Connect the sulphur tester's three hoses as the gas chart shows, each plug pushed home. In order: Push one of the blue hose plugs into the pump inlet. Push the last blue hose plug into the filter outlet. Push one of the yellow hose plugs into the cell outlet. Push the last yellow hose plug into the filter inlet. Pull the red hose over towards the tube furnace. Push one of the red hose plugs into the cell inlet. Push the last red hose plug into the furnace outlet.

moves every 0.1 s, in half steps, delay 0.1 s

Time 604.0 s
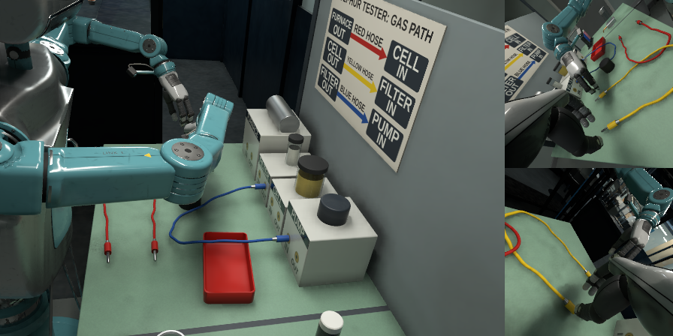C531 R480648511511599512447495585028t515525625i521568626m504568626e483601415 L462637546515599508430505571028t515475624i521432626m504431625e370584570

hold
hold
R500500500500498500500
hold
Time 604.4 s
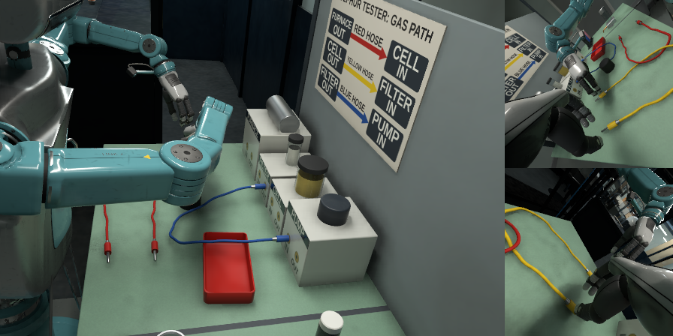C531 R480649511511599513447495585028t515525625i521568626m504568626e483601415 L462636546515599508430505571028t515475624i521432626m504431625e370584570

hold
hold
R500508500
R500518500
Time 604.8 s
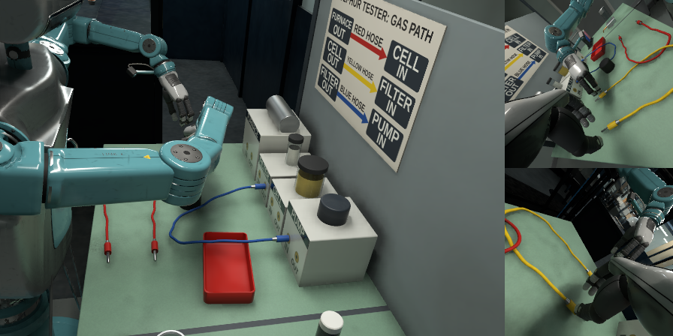C531 R480649511511599513446495584028t515525625i521568626m504568626e482602415 L462636546515599508430505571028t515475624i521432626m504431625e370584570

R500526500e498508501
R500530500
R500532500
R500532500
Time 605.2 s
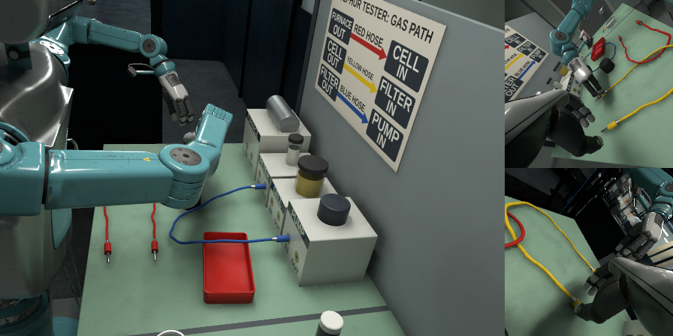C531 R480655511511599513446495584028t515525625i521568626m504568626e482604415 L462637546515599508430505571028t515475624i521432626m504431625e370584570

R500528500
R500522500
R500514500
hold
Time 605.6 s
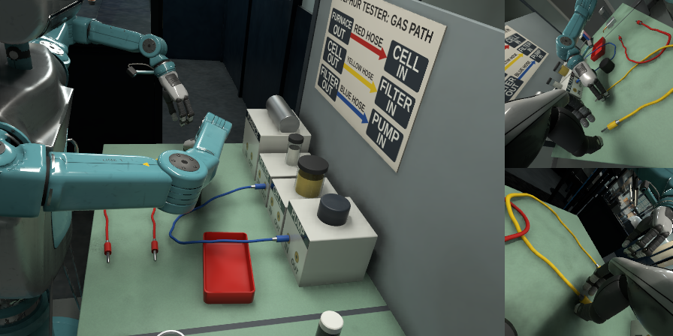C531 R480659511511599513446495584028t515525625i521568626m504568626e481607416 L462636546515599508430505571028t515475624i521432626m504431625e370584570

hold
Rt500504500i500495500m500496500
Rt500506500i500493500m500494500
Ri500493500m500494500
Rt500506499i500492499m500494499
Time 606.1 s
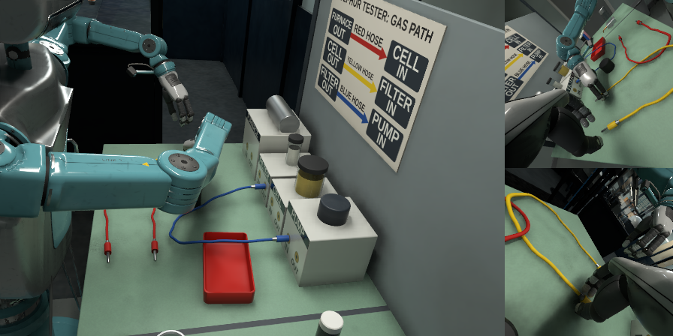C531 R480660511511599513446495584019t514529625i521562626m504563626e481607416 L462636546515599508430505571028t515475624i521432626m504431625e370584570

Rt501506499i500493499m500494499
Rt501505500i500493500m500494500 L500500500
Rt501502500i500495500m500495500
Rt501502499i500499499m500500499
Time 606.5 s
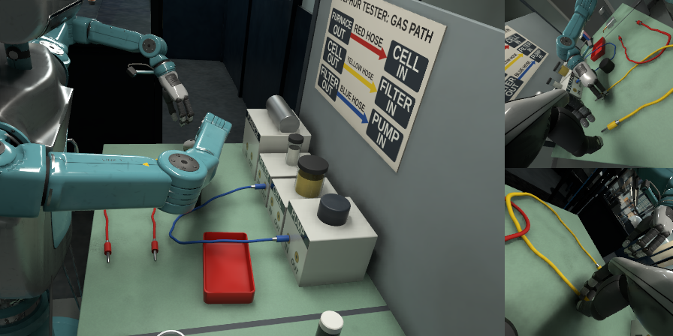C531 R480660511511599513446495584010t514531625i521555626m504557626e481607416 L462636546515599508430505571028t515475624i521432626m504431625e370584570

Rt501508498i500497498m501500499
Rt502512496i500495497m501499498
Rm500497499
Rt502512497i499493498m500495499
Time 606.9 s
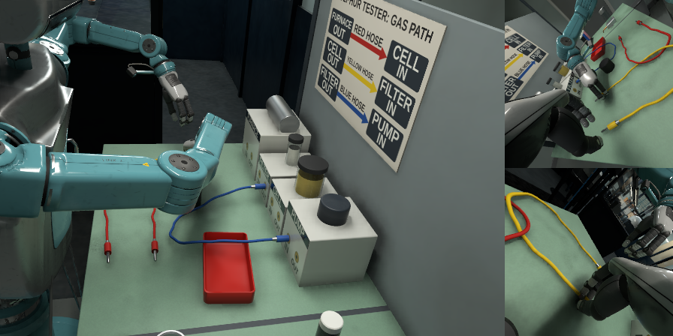C531 R480660511511599513446495584009t515533624i522555625m504558625e481607416 L462636546515599508430505571028t515475624i521432626m504431625e370584570

Ri499492497
Rm500496498
Rm500495498
hold
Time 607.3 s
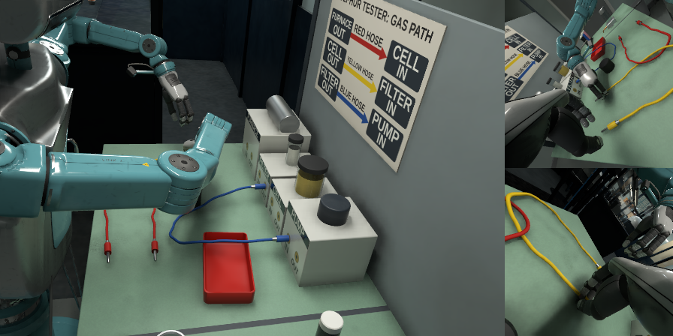C531 R480660511511599513446495584008t514533624i521555625m504557625e481607416 L462636546515599508430505571028t515475624i521432626m504431625e370584570

R502500499
R499492498
R499484498
R497476499
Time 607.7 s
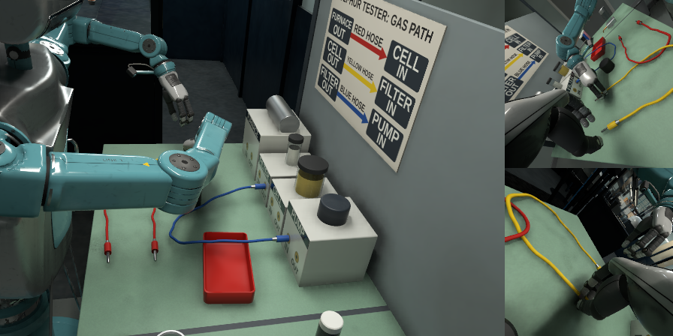C531 R480658511511599513446495584008t515533624i521555625m504557625e481606415 L462637546515599508430505571028t515475624i521432626m504431625e370584570

R497474499
R497474499
R499476498
R498478501
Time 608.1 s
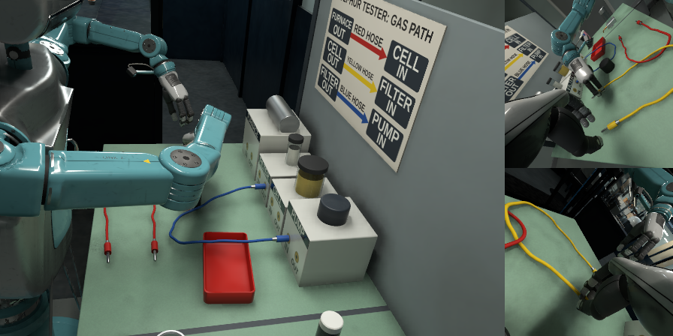C531 R480653510511599513446495584008t515533624i521555625m504557625e482603415 L462636546515599508430505571028t515475624i521432626m504431625e370584570

R498486501
R498494501
hold
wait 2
R496480498500502500500e506482494
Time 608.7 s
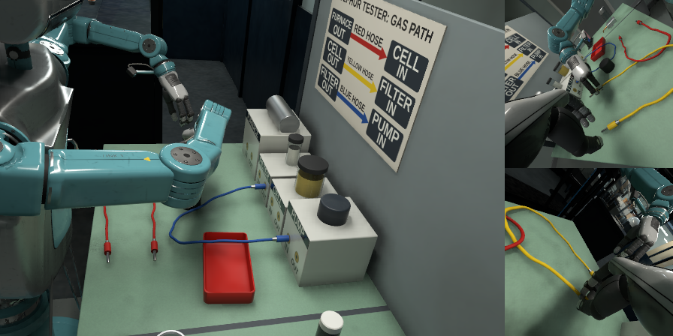C531 R479651511511599513446495584008t515533624i521555625m504557625e482602415 L462636546515599508430505571028t515475624i521432626m504431625e370584570

R491458494
R488440488500502500500
R489434486
R492432479500504500500
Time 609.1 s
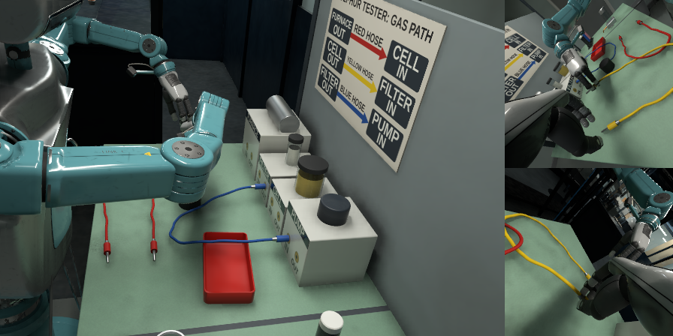C531 R478642509511599513447495585008t515533624i521555625m504557625e485596412 L462636546515599508430505571028t515475624i521432626m504431625e370584570

R493434474e516454472
R500438465498506501500
R503440458498508501500e516452457
R511442444501508502500
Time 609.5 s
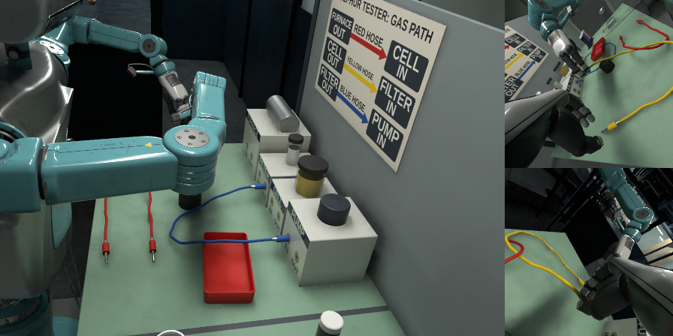C531 R477628503512599512451495587008t515533624i521555625m504557625e488586405 L462637546515599508430505571028t515475624i521432626m504431625e370584570

R516446430501508502500
R522458417500510500500e516474418
R525470414498510501500
R530486419498510501500
